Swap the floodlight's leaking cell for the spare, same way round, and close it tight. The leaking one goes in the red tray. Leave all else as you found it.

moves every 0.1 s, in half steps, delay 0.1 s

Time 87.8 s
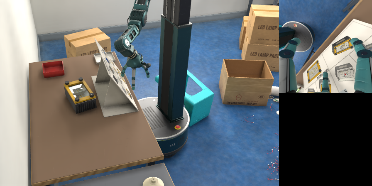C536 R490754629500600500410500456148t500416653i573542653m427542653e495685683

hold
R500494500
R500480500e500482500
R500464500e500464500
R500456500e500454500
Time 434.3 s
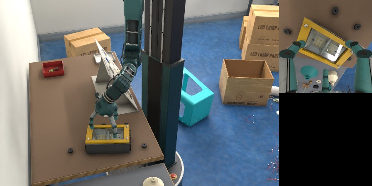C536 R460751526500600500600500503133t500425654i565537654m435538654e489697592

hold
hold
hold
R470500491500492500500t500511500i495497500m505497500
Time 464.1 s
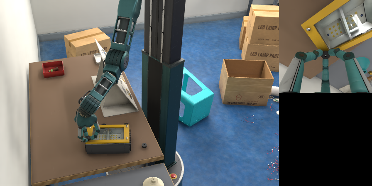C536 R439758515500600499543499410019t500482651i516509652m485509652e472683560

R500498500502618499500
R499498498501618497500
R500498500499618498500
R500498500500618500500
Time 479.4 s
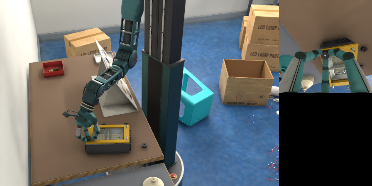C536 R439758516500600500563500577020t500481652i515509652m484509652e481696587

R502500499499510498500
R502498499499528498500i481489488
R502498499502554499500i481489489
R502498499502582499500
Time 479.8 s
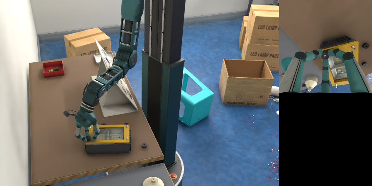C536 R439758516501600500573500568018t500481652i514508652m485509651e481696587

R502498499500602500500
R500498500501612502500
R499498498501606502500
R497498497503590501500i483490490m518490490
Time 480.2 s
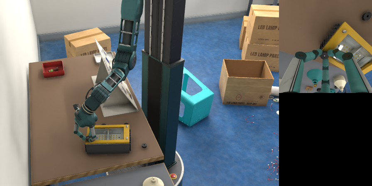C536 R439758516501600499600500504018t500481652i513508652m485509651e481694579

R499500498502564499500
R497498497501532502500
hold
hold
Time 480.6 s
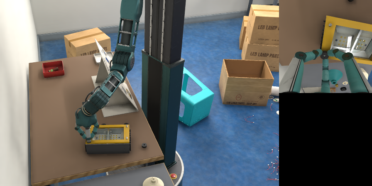C536 R439758516500600500595500468018t500481652i513508652m484509652e478690571

Rt500514493i487492492m514491492
Rt500505498i495497498m506497498
Rt500499500i501500500m499500500
Rt500499500
Rt500498500i500500499m499501499
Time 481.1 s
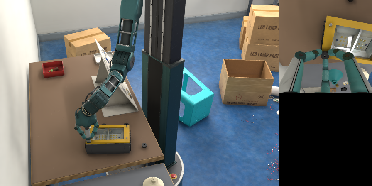C536 R439758515500600500595500468022t500480653i515509653m483510652e478690571

Rt500497500i501500499m499501499
Rt500495500i504502499m496502500
Rt500494500i509505500m493504501
Rm495503501
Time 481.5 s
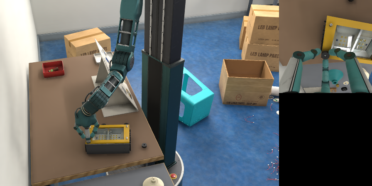C536 R439758515500600500595500467029t500475653i518510652m480511652e478690571

hold
Ri502501500m499501500
R503482501
R507462501499496498500
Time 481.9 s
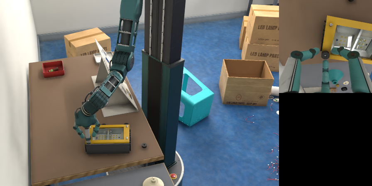C536 R439758515500600500595500467039t500472653i525514652m476514652e478690571

R538460501499478498500
R576472504502456499500
R610486506502438499500
R625496506500428500500
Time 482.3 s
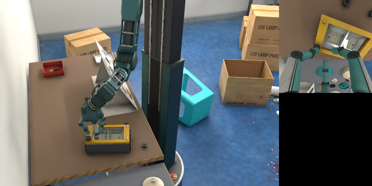C536 R449751516500600500599500488040t500472653i525514652m476514652e482693576

R630500508500424500500
R628502507499424498500
R630504506499424498500
R630504506499424498500
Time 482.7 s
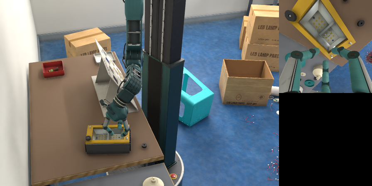C536 R476750517500600500591500541040t500472653i525514652m476514652e490696589

R630502506499424498500
R629502504499424498500
R631502503501424497500
R630502506501424497500
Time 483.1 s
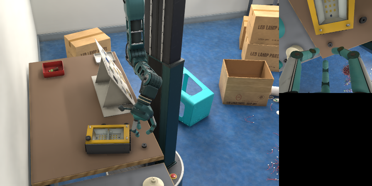C536 R503751518499600500556501583040t500472653i525514652m476514652e493697596

R627502505500426496500
R620502504500430496500
R597502503499444498500
R571502502499460498500
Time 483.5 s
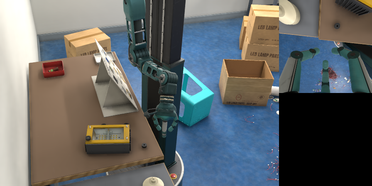C536 R528751519499600500508500600040t500472653i525514652m476514652e496697594

R539500500501478497500
hold
hold
hold
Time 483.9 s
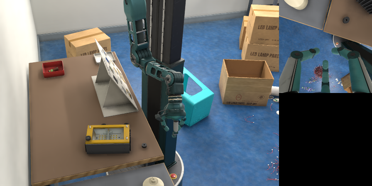C536 R536751519500600500494500600040t500472653i525514652m476514652e499697592

hold
hold
B499500497
B497500487
R501500502 B493500471
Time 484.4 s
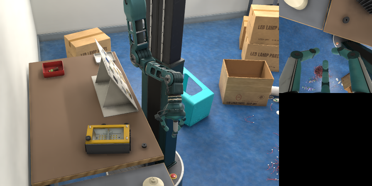C536 R535751519500600500494500600040t500472653i525514652m476514652e498697593

R501500502 B489500454
R499500503 B486501440
B484501430
B482501424
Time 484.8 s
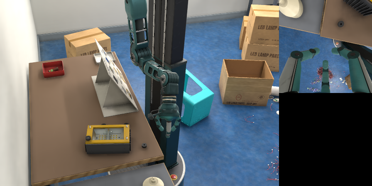C536 R527751519500600500505500600040t500472653i525514652m476514652e499697596

R499500498 B482501422
B482501424
B484501431
B486501442
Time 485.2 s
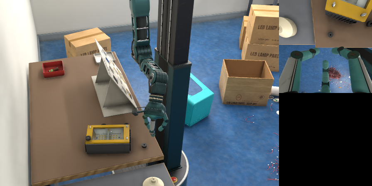C536 R512751521500600500526500597040t500472653i525514652m476514652e500697602

B490501455
R500500500 B493501472
R501500498
hold
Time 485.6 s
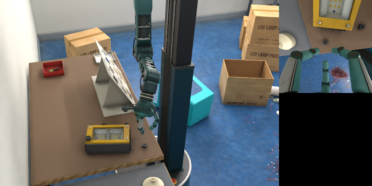C536 R503751524500600500538500592040t500472653i525514652m476514652e502697606

hold
R500500500
hold
hold
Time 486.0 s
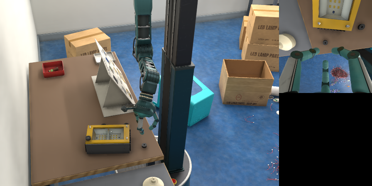C536 R503751524500600500539500592040t500472653i525514652m476514652e502697606

hold
hold
hold
R500520500 B500500500
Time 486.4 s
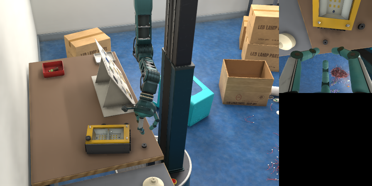C536 R504751524500600500538500592040t500472653i525514652m476514652e502697606

R499540502
R497554500
R497556500
R498554499
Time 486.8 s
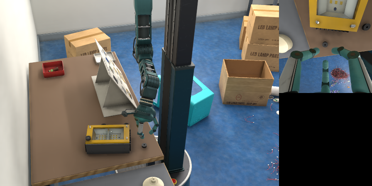C536 R503760524500600500538499592040t500472653i525514652m476514652e502697606

R498544499
R498526499
hold
hold
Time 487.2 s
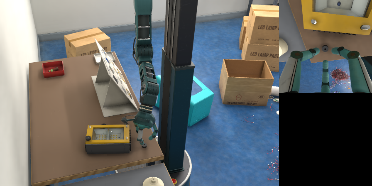C536 R503768524500600500538499592040t500472653i525514652m476514652e502696604

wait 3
R498500499
hold
hold
R500498500
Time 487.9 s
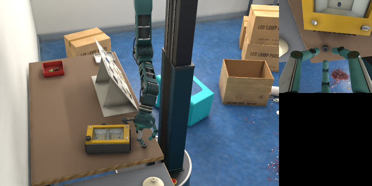C536 R503767524500600500538500592040t500472653i525514652m476514652e502696604

hold
R500504500
R502526501
R502546501
